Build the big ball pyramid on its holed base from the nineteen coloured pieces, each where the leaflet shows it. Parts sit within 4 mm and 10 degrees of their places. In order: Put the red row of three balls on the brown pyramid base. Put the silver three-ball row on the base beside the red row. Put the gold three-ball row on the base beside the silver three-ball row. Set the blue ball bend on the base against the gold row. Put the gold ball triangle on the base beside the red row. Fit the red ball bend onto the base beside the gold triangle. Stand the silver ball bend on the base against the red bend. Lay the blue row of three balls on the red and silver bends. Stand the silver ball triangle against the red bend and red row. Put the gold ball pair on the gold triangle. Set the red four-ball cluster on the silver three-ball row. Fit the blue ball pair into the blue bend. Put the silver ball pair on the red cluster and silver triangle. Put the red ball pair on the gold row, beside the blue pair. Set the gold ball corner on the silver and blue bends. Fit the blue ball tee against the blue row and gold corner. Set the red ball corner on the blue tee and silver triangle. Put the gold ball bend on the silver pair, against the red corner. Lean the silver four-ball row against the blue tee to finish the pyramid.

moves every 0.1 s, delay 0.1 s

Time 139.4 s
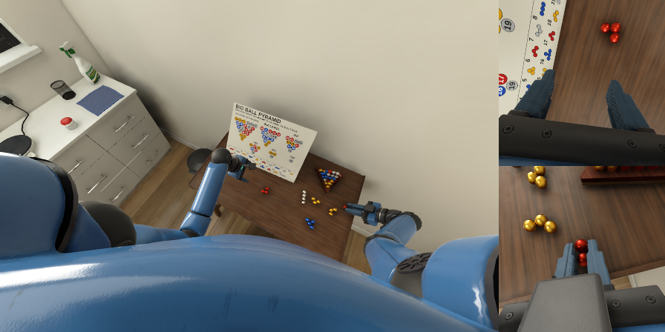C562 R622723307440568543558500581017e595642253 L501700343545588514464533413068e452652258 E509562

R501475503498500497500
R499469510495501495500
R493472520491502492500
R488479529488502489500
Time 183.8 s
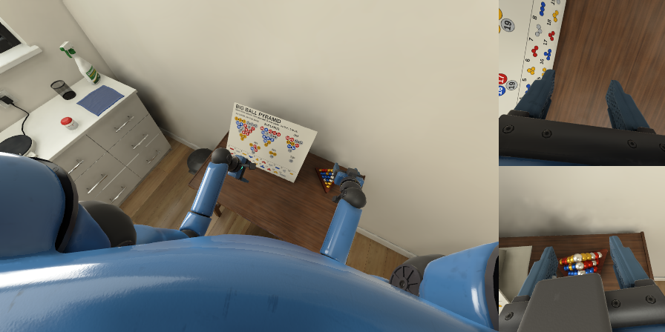C562 R610681343533553578593496463078e551652226 L501700343545588514464533413068e452652258 E509562

R512479514499503499500
R507486509
R504492505500501499500
hold
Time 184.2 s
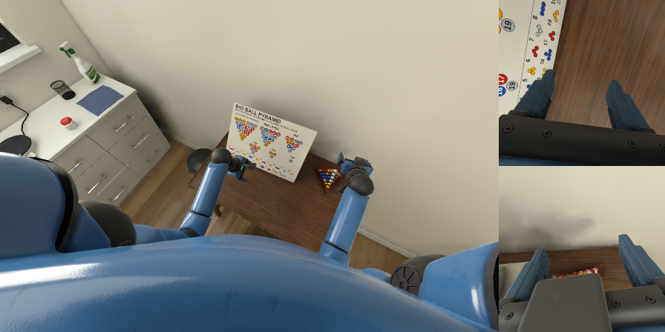C562 R615673348537554576591494460094e555653233 L501700343545588514464533413068e452652258 E509562

hold
hold
hold
hold
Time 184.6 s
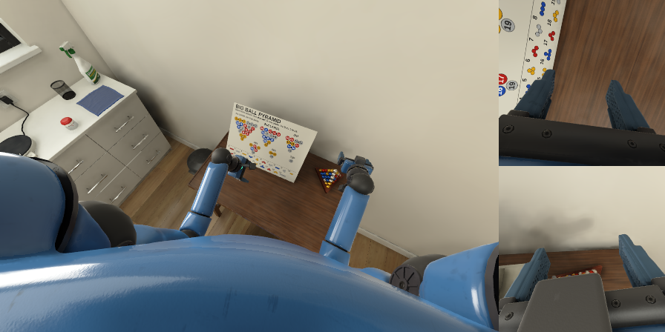C562 R615673348537554575591494459094e556653234 L501700343545588514464533413068e452652258 E509562

hold
hold
hold
hold
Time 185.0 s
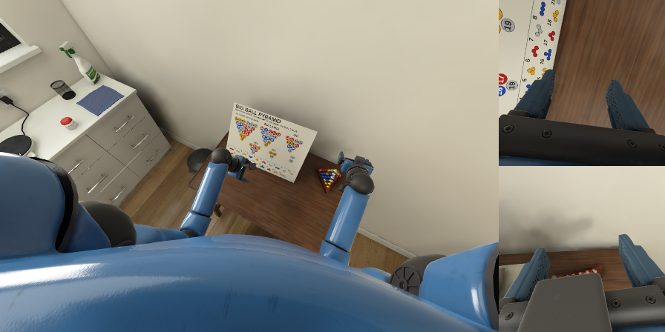C562 R615673348537554575591494459094e556653234 L501700343545588514464533413068e452652258 E509562

hold
hold
hold
hold
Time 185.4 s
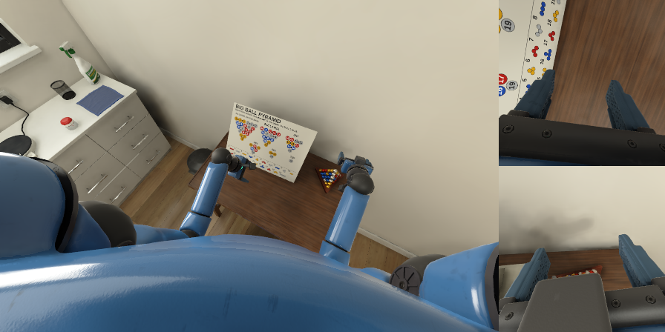C562 R615673348537554575591494459094e556653234 L501700343545588514464533413068e452652258 E509562

done
